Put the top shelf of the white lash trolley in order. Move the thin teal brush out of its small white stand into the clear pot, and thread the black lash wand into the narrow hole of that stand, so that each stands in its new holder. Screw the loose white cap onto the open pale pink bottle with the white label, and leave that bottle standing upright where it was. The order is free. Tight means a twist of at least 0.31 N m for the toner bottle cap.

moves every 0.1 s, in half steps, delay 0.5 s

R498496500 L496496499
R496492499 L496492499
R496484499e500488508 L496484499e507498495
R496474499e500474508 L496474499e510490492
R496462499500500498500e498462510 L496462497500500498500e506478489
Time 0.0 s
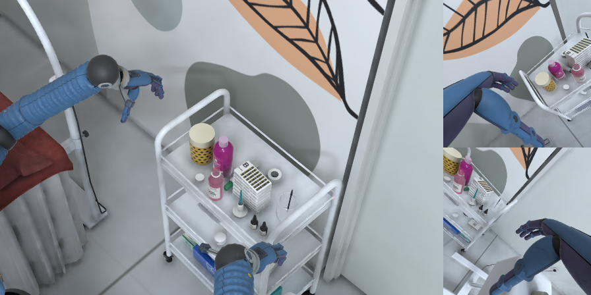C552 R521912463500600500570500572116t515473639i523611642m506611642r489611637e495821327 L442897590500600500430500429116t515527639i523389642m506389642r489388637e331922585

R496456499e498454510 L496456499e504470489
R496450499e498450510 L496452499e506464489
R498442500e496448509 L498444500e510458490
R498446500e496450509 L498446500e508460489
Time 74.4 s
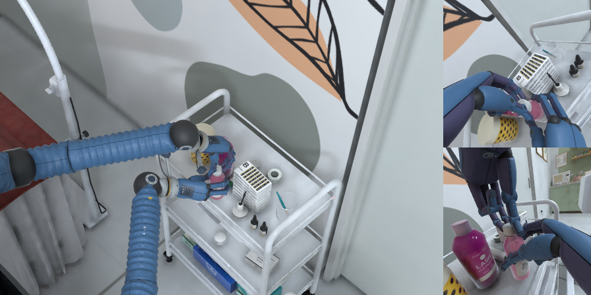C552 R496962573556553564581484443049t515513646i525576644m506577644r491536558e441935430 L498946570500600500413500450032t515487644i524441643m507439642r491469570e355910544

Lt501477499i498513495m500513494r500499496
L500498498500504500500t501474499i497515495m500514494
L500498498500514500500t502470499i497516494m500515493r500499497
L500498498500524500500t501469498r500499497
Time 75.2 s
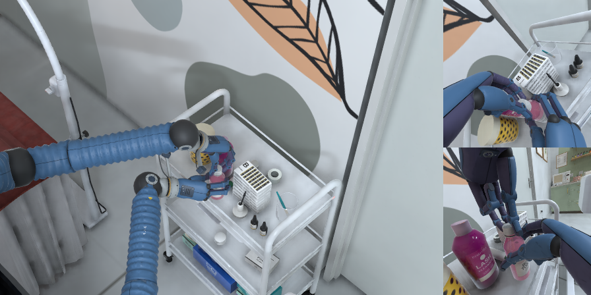C552 R496962573556553564581484443049t516513646i524576644m507577643r491536558e441935430 L498946570501600500411500454026t515481645i524441643m506440642r491467562e355909545

L500498498500532500500
L500498498500528500500t495470498
L500498498498516502500
Lt492471498
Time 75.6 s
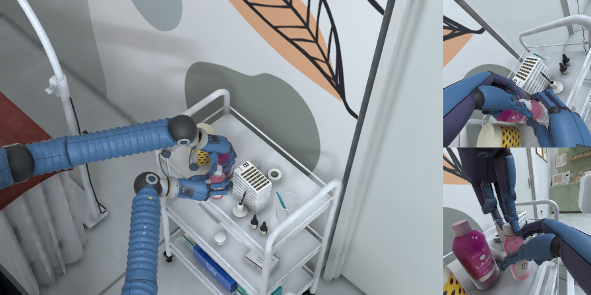C552 R496962573556553564580484443049t516513646i524576644m507577643r491536558e441934430 L497946570501600500404501473025t518481645i524441643m506441642r491466558e354907547

L498498498500504500500
hold
Lt491471497
Rt499524500i498485496m500484496 L500500498500504502500
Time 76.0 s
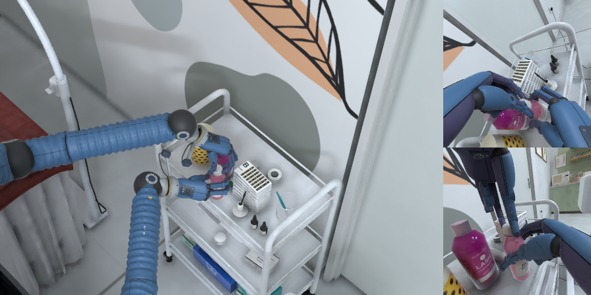C552 R496962573556553564580484442049t517512646i524576643m507577643r491536558e441934430 L498946570501600500401501490024t520480645i524441643m505441642r491464557e354905549

L500500498500516502500
L500500498500528500500
L500500498498534500500
L498500498498534500500t491471498i497516493m501514493
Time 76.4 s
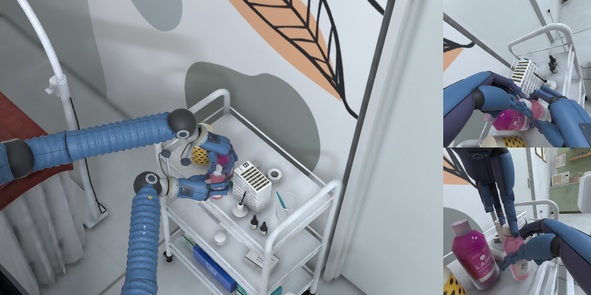C552 R496962573556553564580484442049t517512646i524576643m507577643r491536558e441934430 L497946570501600500400501491025t518480645i524441643m505441642r491464557e354905549

L498500498500534502500
Rt497523500 L498500498500532502500
L501500496
Lt489471497i498518493
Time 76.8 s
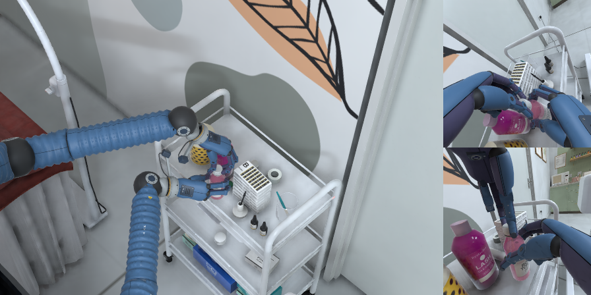C552 R496962573556553564580484442049t517513646i524576643m507577643r491536558e441934430 L498946570501600500400501506025t518480645i524441643m505441642r491464557e355904549

hold
hold
Lt494481500i498511496m500509496
Lt498495500i499502499m500502499
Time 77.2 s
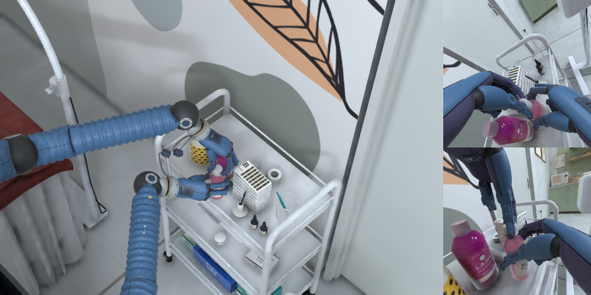C552 R496962573557553563580484442049t517513646i523576643m507577643r491536558e441934430 L498946570501600500403501524025t518480645i523440643m505441642r491464557e357902550

Lt500501500i499499500m500499500
L500500498500504500500
L500498498500504500500t498500500i500499500m500499500
Lt498500500i500499500m500499500
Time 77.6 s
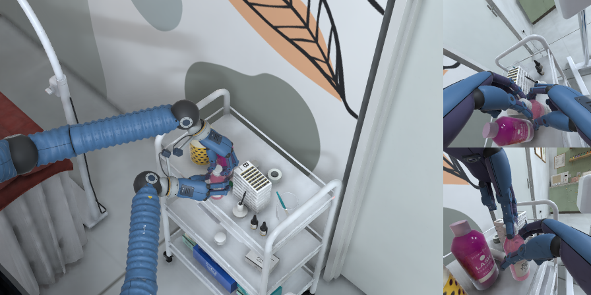C552 R496962573557553563580484442049t517513646i523576643m507577643r491536558e441934430 L498946570501600500403501524025t518481645i525441643m505441642r491464557e357902550

Lt498503500i500496500m500496500
Lt496508500i500491500m501489500r500502505
Lt495510499i500490500m501488500r500504508
Lt495509499m501493500r500503509
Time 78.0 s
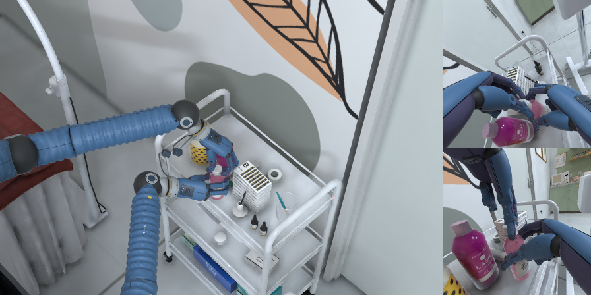C552 R496962573556553564580484442049t515513646i524576643m507578643r491536558e441934430 L497946570501600500403501525029t520483645i524439643m505439642r491464557e357902550

Lt498502499i500497499r500501507
Lt500498500r500501505
Lt501495500
Lr500501502
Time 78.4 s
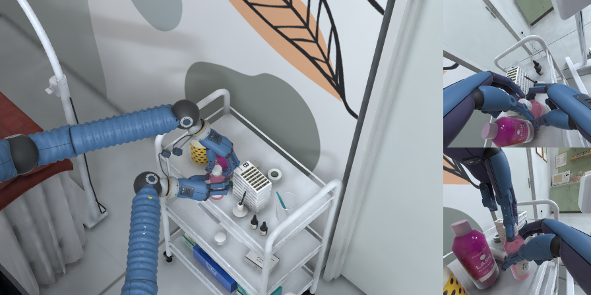C552 R496962573556553564581485443048t514513646i524576643m507578644r491536558e441935430 L497946570501600500403501526045t516490645i524431643m506430642r491466562e357901550

hold
hold
hold
hold
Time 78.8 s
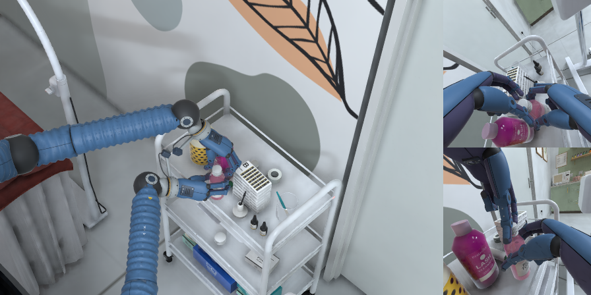C552 R496962573556553564581485443048t514513646i524576643m507578644r491536558e441935430 L498946570501600500403501526049t515491644i524428642m506428642r491469569e357901550

Rt501523500m499484496
L498496498
hold
hold
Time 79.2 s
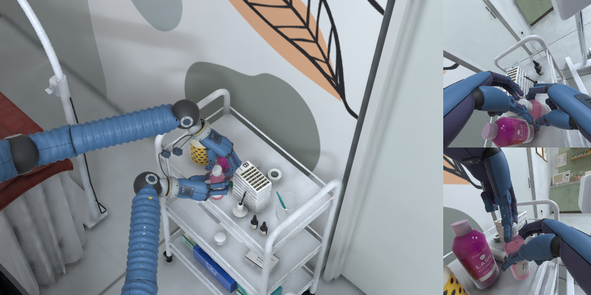C552 R496962573556553564581485443048t514513646i524576643m507578644r491536558e441935430 L498946570501600500403501526046t515489644i524428642m506428642r491469570e357901550

hold
L498478498e505488507
L498456498t500502500i500499501m500499500
L500436498t500506499i500495500m500495499
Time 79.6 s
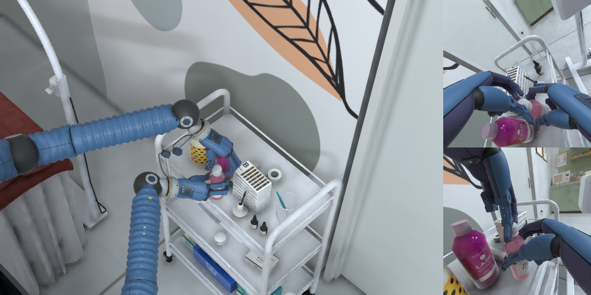C552 R496962573556553564581484443048t514514646i524576643m506578644r491536558e441935430 L497946570501600500403501526046t515488644i524428642m506428642r491469570e357901550

Rt502517500i499488498m500488497 L501426496t500502500i500499500m500499500
Rt500506500i499496499m500496499 L500414498t500504500i500497500m500497500
Rt500499500i500501500m500500501 L500416498t500506499i500495500m500495500
Rm500501500 L498446498t500509499i500491500m500491500
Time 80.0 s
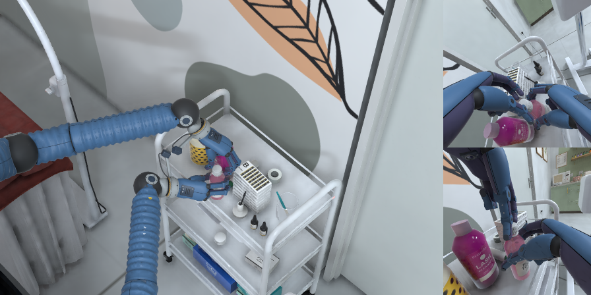C552 R496962573556553564581484443048t514514646i524576643m506578644r491536558e441935430 L497942570501600500403501526046t515489644i524428642m506428642r491469570e357899552

hold
Rt499500500i500500499m500500499 Lm500496500
Rt499498500i499502500m500502500
Rt500493499i499505499m500504499r500498503
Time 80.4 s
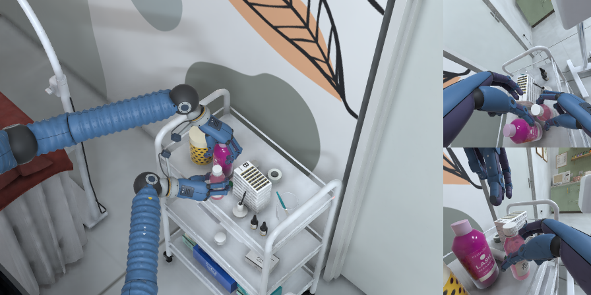C552 R496962573556553564581484443052t514512645i524578643m507579644r491536558e441935430 L497926570501600500403501526056t515494644i524423642m506423642r491469570e357894555

Rt500491498m500503499r500498506
Rt501493498i500502499m500500499r500498506
Rt501495498i500501500m500500499r500499507
Rt501496499i500502500m500502500r500498506
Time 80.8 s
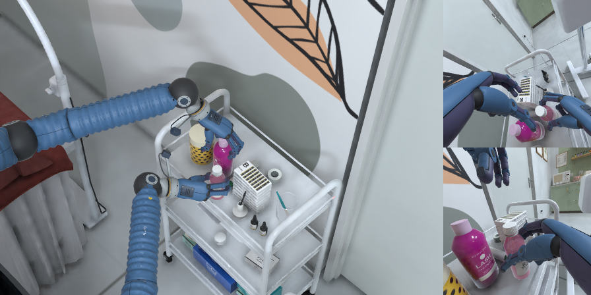C552 R496963573556553564581485443055t514510645i524579643m507581644r491536558e441935430 L497924570501600500403501526070t515501643i524416642m506416642r491469570e358893555

Rm500502499r500498505
hold
Rt500498500i500501500m500501500r500499502
Rt500495499i500504500m500504500
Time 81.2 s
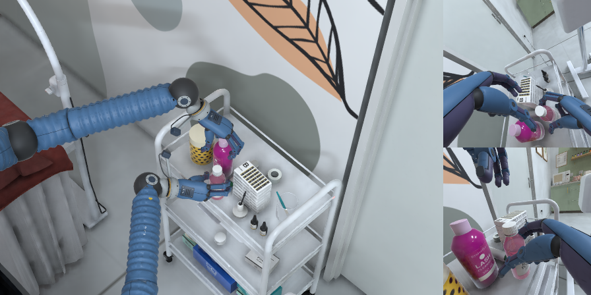C552 R496963573556553564581485443067t515501643i523583642m507583643r491534565e441935429 L497923570501600500403501526070t515501643i524416642m506416642r491469570e358893555

hold
Rt500497499
R497494495
R489486484
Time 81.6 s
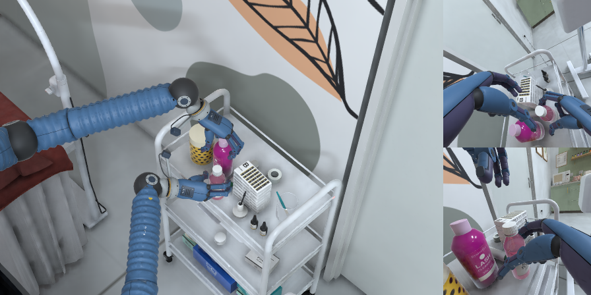C552 R496963573556553564581485443072t515498643i523585642m507585642r491531570e441935429 L497924570501600500403501526070t515501643i524416642m506416642r491469570e358893555

R479476473
R472470466
R468466463e501514474
R467466459e502514470
